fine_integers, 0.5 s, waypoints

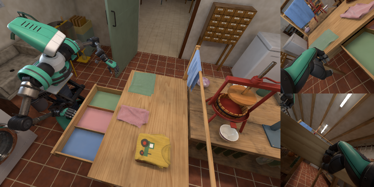R 288 -230 711, 93 3 -37, 37 2 93, 22, tips 16 23 124, 22 60 126, 3 59 127, -12 52 122, -28 54 109. L 495 197 883, 7 -1 -100, -99 9 -7, 31, tips 15 -24 125, 21 -69 126, 4 -70 125, -13 -70 122, -27 -72 109. Base. Camera 925 -701 1732, -11 64 -76, 97 22 5
28803,-23010,71057,14576,15147,10252,2169,1596,2291,12442,2236,5993,12601,339,5926,12680,-1222,5227,12194,-2783,5424,10945,49472,19673,88339,-20858,22864,-781,3080,1535,-2371,12480,2102,-6940,12561,373,-6962,12537,-1299,-7002,12170,-2735,-7176,10933,0,0,0

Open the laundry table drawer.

28748,-23014,71082,14575,15155,10261,5396,1466,1206,12444,2125,8058,12536,435,7949,12557,-1226,7544,12193,-2784,7754,11045,49464,19662,88344,-20857,22864,-781,3124,1540,-2400,12440,2113,-6961,12553,377,-6989,12533,-1296,-7007,12167,-2725,-7175,10935,6,-2,1
